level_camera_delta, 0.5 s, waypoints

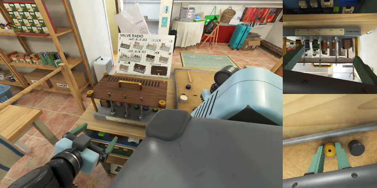R 336 450 400, 0 100 0, -99 0 14, 25. L -147 369 225, 21 45 87, -92 -20 33, 110. Base. Head -55 40. Camera 1324, 0 64 77, 100 0 0

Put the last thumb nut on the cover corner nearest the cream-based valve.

R488419504500500500493 B500500500 E500500
